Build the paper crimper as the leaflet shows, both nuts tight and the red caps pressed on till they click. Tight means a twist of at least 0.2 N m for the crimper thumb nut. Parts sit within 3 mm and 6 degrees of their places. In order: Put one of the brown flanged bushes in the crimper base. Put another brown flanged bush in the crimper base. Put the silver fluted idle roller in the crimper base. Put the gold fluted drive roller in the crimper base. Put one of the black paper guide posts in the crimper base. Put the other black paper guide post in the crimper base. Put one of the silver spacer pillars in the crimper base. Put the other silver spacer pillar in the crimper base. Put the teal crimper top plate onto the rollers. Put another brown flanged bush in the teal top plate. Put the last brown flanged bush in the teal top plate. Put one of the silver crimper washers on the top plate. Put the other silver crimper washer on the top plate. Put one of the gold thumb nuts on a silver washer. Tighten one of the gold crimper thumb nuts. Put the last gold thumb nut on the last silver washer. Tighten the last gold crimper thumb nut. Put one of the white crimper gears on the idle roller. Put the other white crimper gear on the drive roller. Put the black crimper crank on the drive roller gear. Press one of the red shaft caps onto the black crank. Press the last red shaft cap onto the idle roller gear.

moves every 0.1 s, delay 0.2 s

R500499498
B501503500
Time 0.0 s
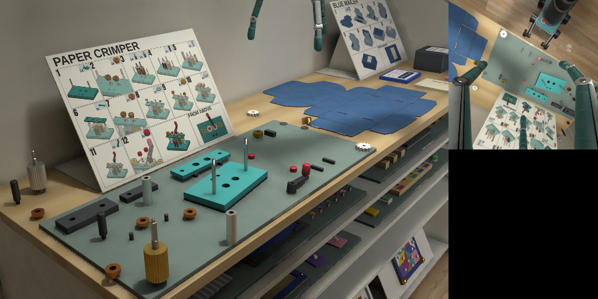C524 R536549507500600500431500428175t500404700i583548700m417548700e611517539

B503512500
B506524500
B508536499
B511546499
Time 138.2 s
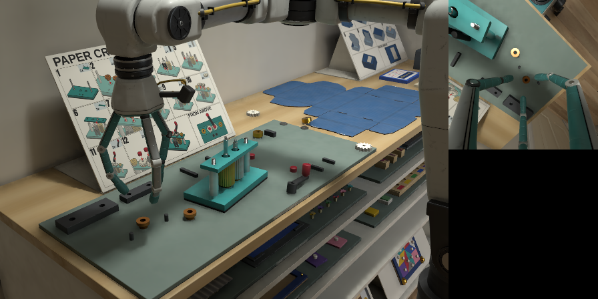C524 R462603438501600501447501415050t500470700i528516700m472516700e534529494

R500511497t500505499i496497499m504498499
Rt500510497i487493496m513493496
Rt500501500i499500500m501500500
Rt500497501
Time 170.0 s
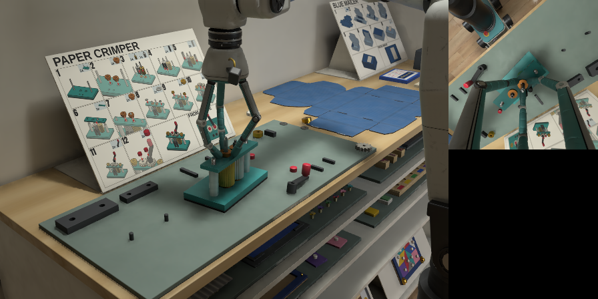C524 R499596467500600500406499533020t500482699i515507700m487507700e567520528

Rt500497500i503501500m497501500
Rt500496500i504502500m496502500
Rt500496500i505502500m496502500
Rt500496500i504502500m496502500
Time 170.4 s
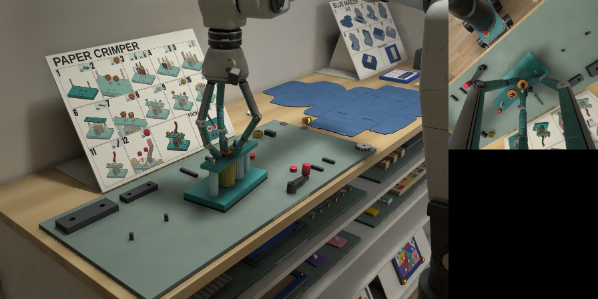C524 R499596467500600500406500533024t500480699i516508699m485507699e567520527

Ri504502501m497502501
Rt500501500
Rt500503500
hold
hold
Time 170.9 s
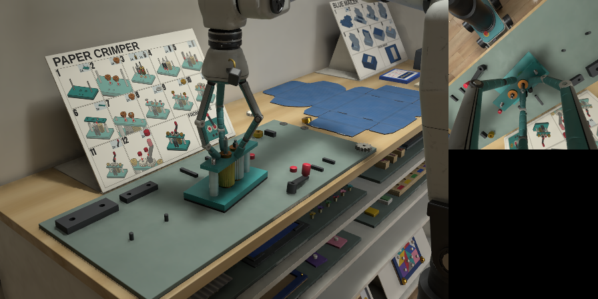C524 R499596467500600500405500533029t500477699i519510699m483509699e567520527

R500496499
R499488498
R499481499
R500476498t500499500i499500500m499501500
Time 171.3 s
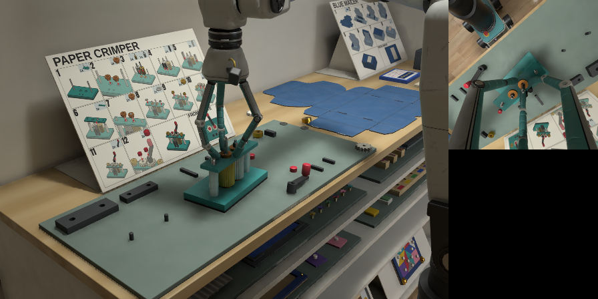C524 R499595467500600500406500533031t500479699i521510699m482510699e567519527

R501479499
Rt500499501
Rm500501500
Ri499501500
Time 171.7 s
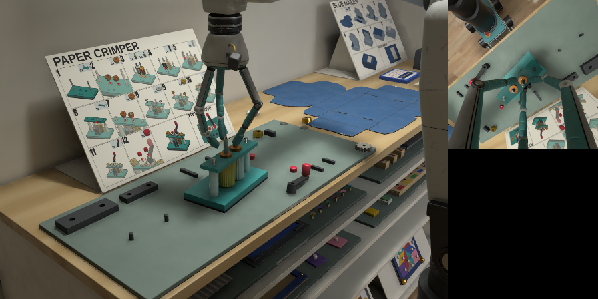C524 R499589467500600500406500533032t500478699i520510699m481510699e567516527

hold
R500498498
Rt500499500m499500500
Rt500489503i509505503m490505503
Rt500465506i530517506m470517506
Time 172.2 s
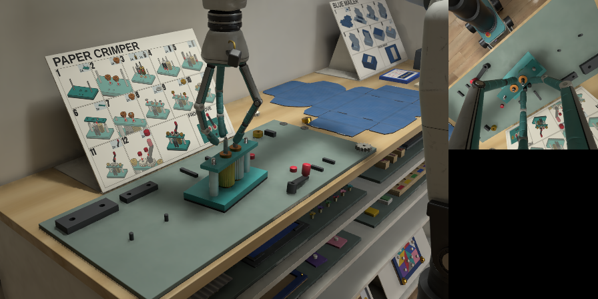C524 R499589467500600500405500533032t500478700i519511699m481511699e567516527

Rt500444503i550529503m452528503
Rt500443497i551529497m449530497
Rt500461494i535520494m464521494
hold
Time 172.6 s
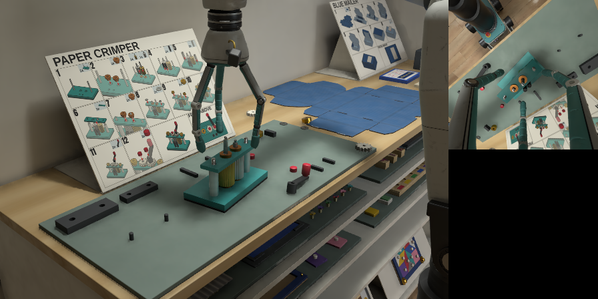C524 R499588467500600500405500533142t500422704i567539704m434538704e567516527

hold
hold
R503497506t500502500i498499500m502499500
R507496515t500508500i493496500m507496500
R514500532500499500500t500511500i490494500m510494500
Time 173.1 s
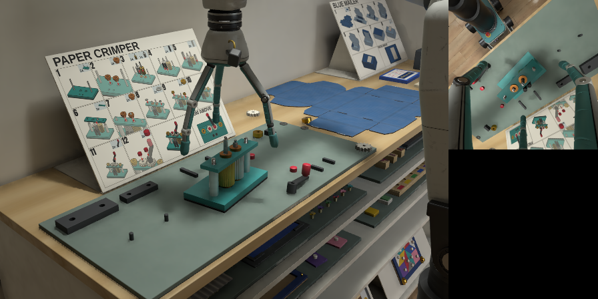C524 R499588467500600500405500533175t500404700i583548700m417548700e568516527

R520506547t500511500i491495500m509495500
R524512559500498500500t500511500i491495500m509495500e550512525
R526515565500498500500t500511500i491495500m509495500e554514524
R527516565500497499500t500510499i491495499m509495499e554514521
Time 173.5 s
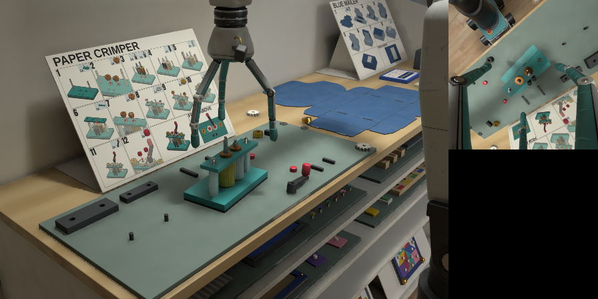C524 R504589478500600500405500532154t500417700i572541700m428542700e579518534

R527516565500497499500t500510500i491495500m509495500e554515518
R527515564t500511500i490494500m510494500e551514514
R528514564501498500500t500512500i489494500m511494500e550512511
R529514565501497500500t500511500i490494500m510494500e548512508
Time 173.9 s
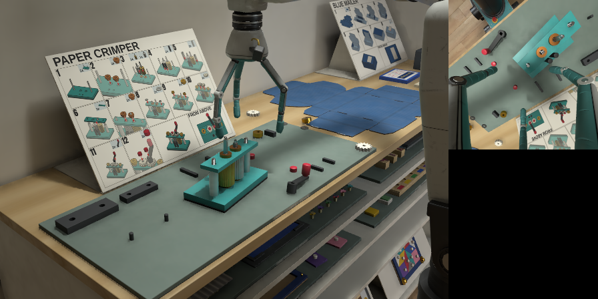C524 R512595501500600499404500529127t500431700i560535700m439535700e597522540

R529514566t500511500i490494500m510494500e547512506
R529514564501497500500t500512500i490494500m510494500e544512504
R529513562t500512500i490494500m510494500e539510502
R529513562501498499500t500512494i490494495m510494497e536510501
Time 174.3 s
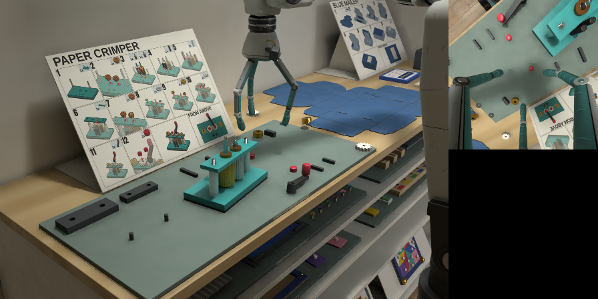C524 R522600523500600499403500526096t500446700i547527700m452527700e613526543

R529514563501498499500t500512482i490494485m510494486e531508500
R528517565500497500500t500512473i490494476m510494478e527509499
R527519565500497500500t500511475i490494474m510494472
R524525557t500511486i491495483m509495482
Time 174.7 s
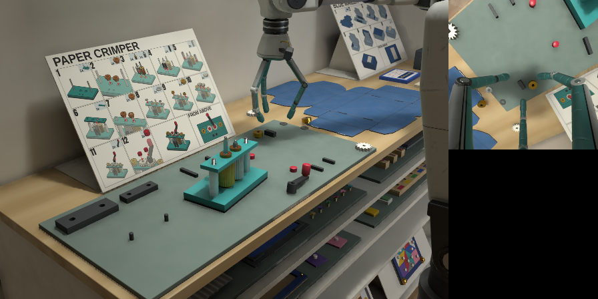C524 R531605544500600499403501524062t500463687i532519689m467519691e623529543

R520531545501498500500t500500499i501501500m499501500
R513532529t500505497i495497496m505497496
R508527516t500503499i499500498m501499497
R503517506t500501498i498499496m502499495
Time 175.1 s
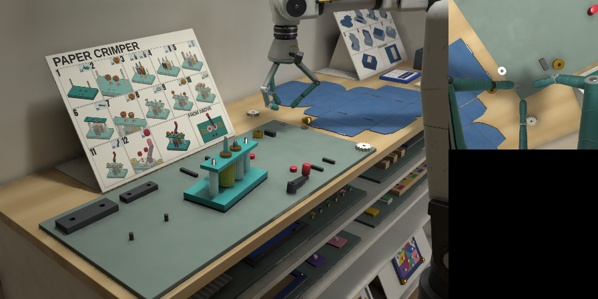C524 R538614562500600499402501521046t500472670i525515672m474515673e628533542

R501508501t500501500i499499499m501500499
Rt500504498i494496498m506497498
Rt500510496i489493495m512493495
Rt500511495i488493494m513493494
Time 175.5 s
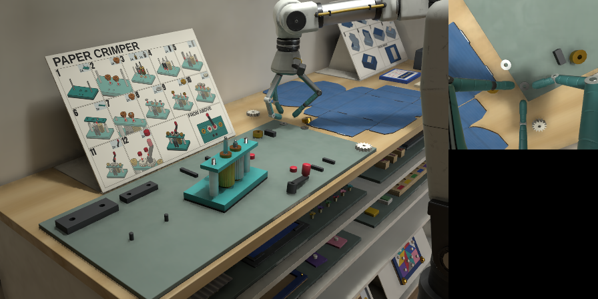C524 R540620565500600499402500520038t500475667i522512667m478513668e628535542

Rt500497502i504502502m497502502
hold
Rt500492504
R499498498
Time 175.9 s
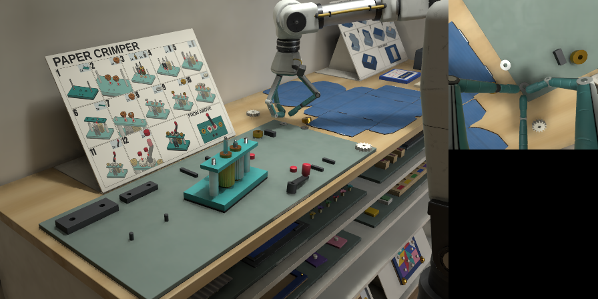C524 R540620565500600499402500520022t500482665i515508665m486509665e628535542

hold
hold
R499499499
R499501499
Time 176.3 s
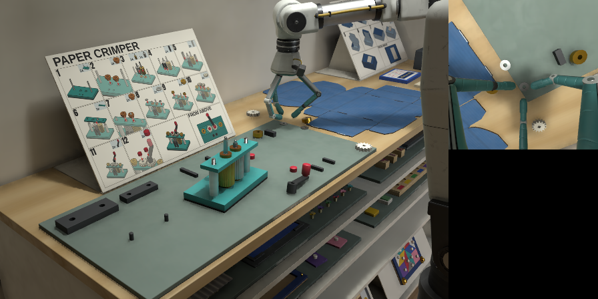C524 R540620565500600500402500520034t500477668i520511667m480512667e628535542

R499503499
R499505499
R499505499
R499505499
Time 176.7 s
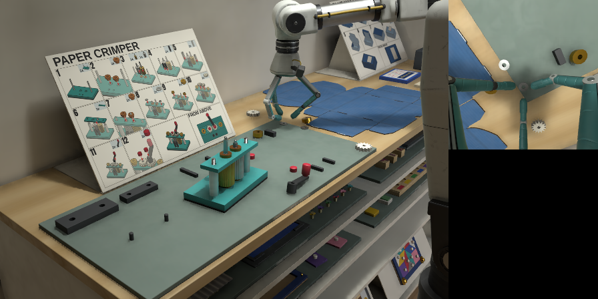C524 R539621565500600499402500520034t500477668i520511667m480512667e627535542

R500505499
R501506498
R501506498
R501506498
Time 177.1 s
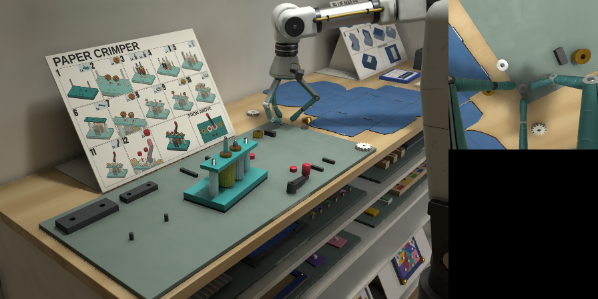C524 R539623565500600500402500520034t500477668i520511667m480512667e627536542

R500506499
R500506499
R500505499
R500498499
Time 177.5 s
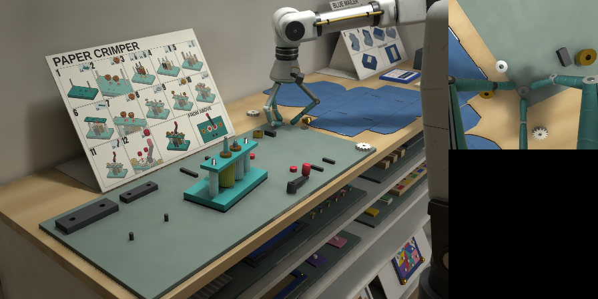C524 R539625565500600500402500520034t500477667i520511667m480512667e627537542

hold
hold
hold
hold
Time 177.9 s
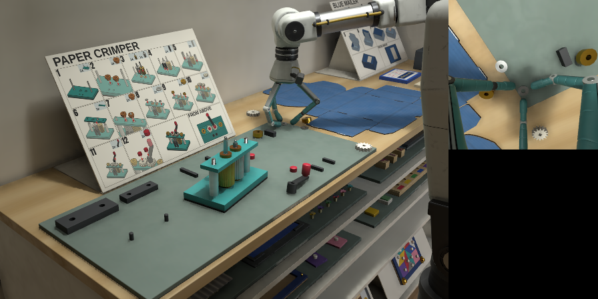C524 R539625565500600499402500520034t500477667i520511667m480512667e627537542

Rt500499501
Rt500505500i496498500m504497500
hold
Rt500505500i496498500m504497500
Rt500505500i496498500m504498500
Rt500505500i496498500m504498500
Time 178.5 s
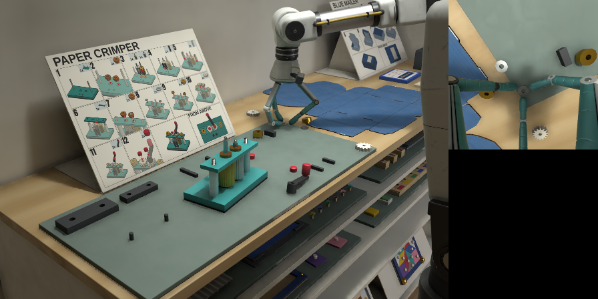C524 R539625565500600500402500520025t500482667i517509667m484509667e627537542

Rt500505500i496498500m504498500
Rt500505500i496498500m504498500
Rt500505500i496498500m504498500
Rt500505500i500500499m500500499
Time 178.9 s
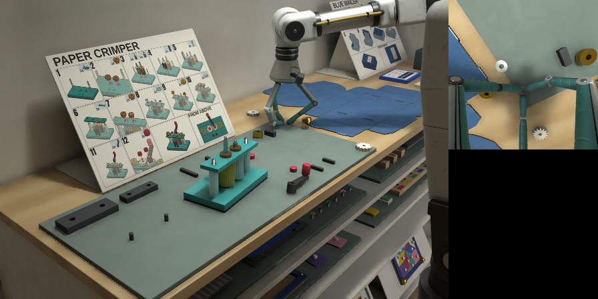C524 R539625565500600500402500520015t500487667i513507668m488507668e627537542

Rt500502499i497498498m503498498
Rt500504497i494496496m506496496
hold
R500500499
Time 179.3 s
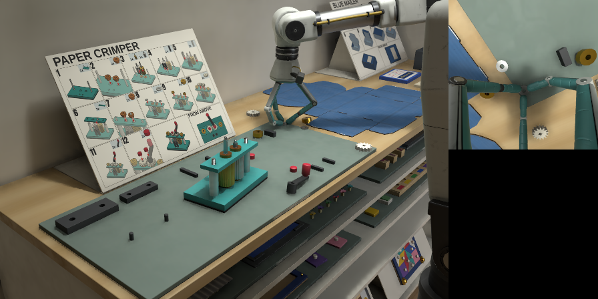C524 R539625565500600500402500520015t500489668i513508668m487507668e627537542

Rm506497497
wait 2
R499490494500501500500
R496483487500503500500
R490477470500507500500
R484478452500511499500
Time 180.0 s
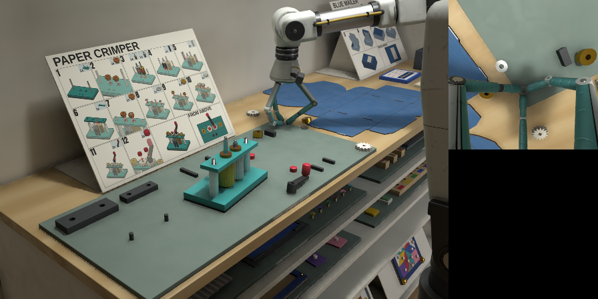C524 R539624565500600499402500521015t500489667i513508668m487507668e627537542

R479479438500514499500
R476479431499516499500e480493502
R474477428499517500500e475491501
R474477427499517500500e472491501
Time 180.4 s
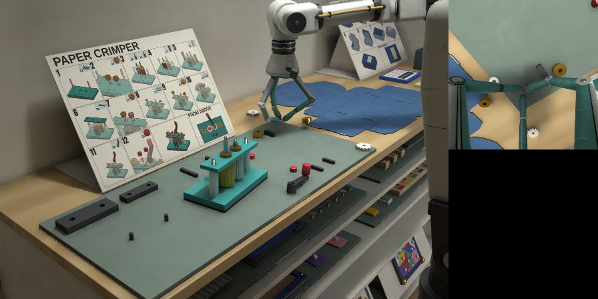C524 R534617550501600500406501533015t500489667i513508668m487507668e623535543

R474477427499517500500e469491500
R476477428499517499500
R476477430499517499500
R477478431499518499500
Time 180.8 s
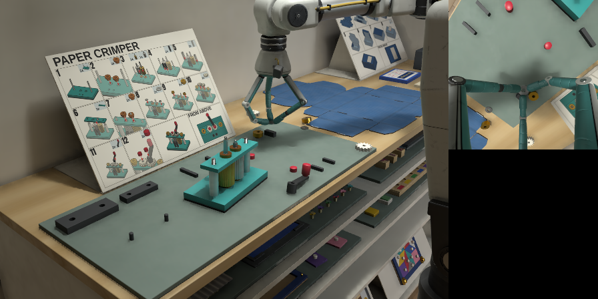C524 R525610526500600499414501551015t500489667i513508668m487507668e613532543

R477476432499518500500
R477475432498517500500e456486491
R479477435498516500500i494497497m507498497
R482483441499514500500
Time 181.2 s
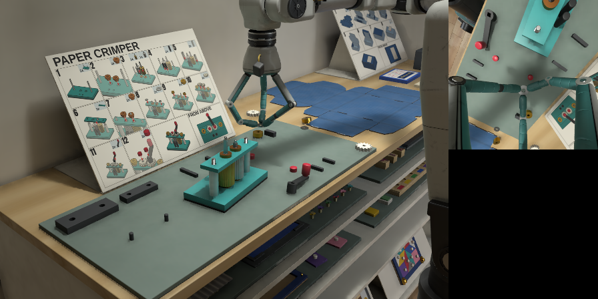C524 R518602503501600498426502567015t500489667i513508668m487507668e598528541

R487494455499511500500
R492504470499507500500
R496507485
R499505493
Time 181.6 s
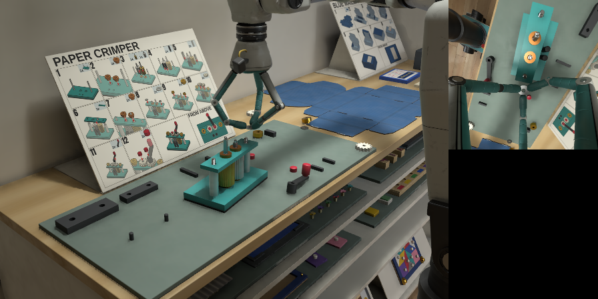C524 R512598485501600497437503577015t500489667i513508668m487507668e586525537

hold
hold
hold
hold
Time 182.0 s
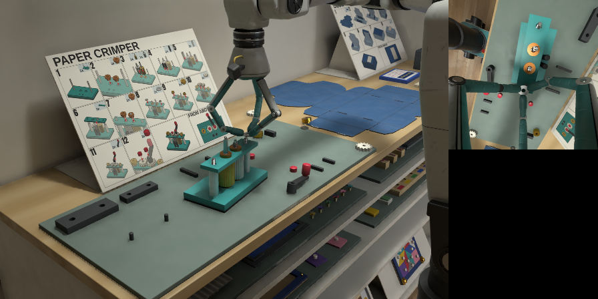C524 R512600483501600496438503578015t500489667i513508668m487507668e585526537

hold
R497499499
R495500499
hold
R497500499
hold
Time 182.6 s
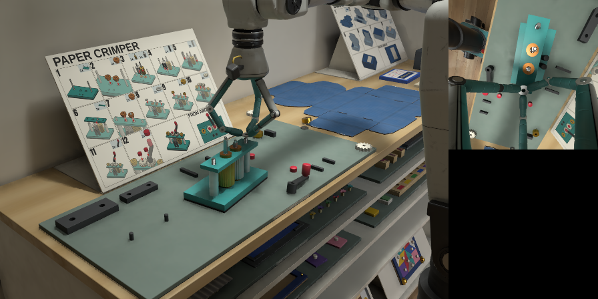C524 R510600483501600496438503578015t500489667i513508668m487507668e584527537

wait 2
R500499498
R500500498
R500501498
hold
R500501498
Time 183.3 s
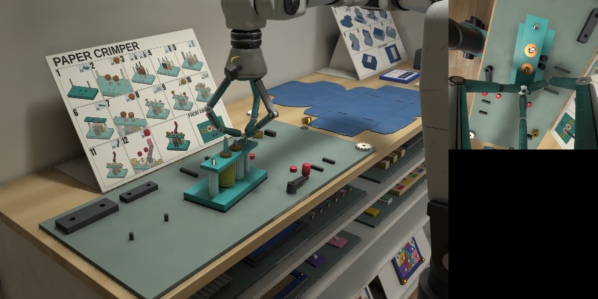C524 R510600483500600496438503578015t500489667i513508668m487507668e584527537

R501501498
R501501498
R501501499
R500501499
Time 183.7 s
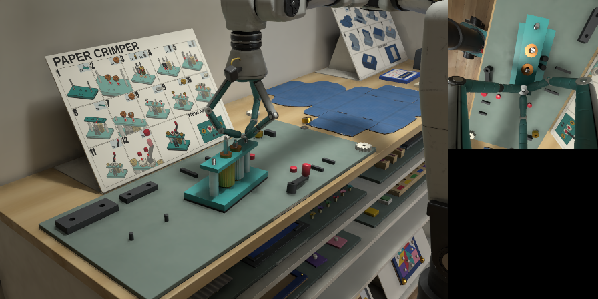C524 R510601483501600496438503578015t500489667i513508668m487507668e584527537

R500501498
R500502498
hold
R501501498
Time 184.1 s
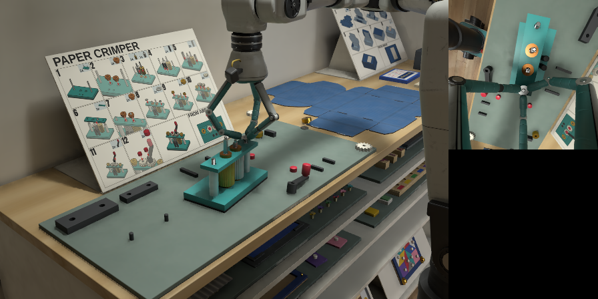C524 R510602483500600496438503578015t500489667i513508668m487507668e584528537

R500501498
hold
R500500498
hold
